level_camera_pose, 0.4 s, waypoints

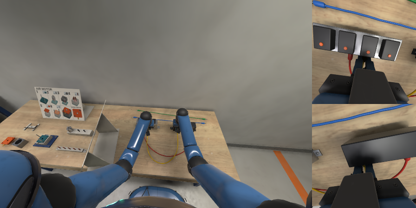R 178 788 447, 0 100 0, 100 0 -9, 13. L -61 784 466, 2 98 21, 100 0 -9, 13. Base. Camera 843, 0 73 69, 100 0 0
R544697362500600500600500491013 L485696366502598521600500491013 B500500500

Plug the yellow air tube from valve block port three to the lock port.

R544697361500600500600500491029 L485696366502598521600500491027 B499500500
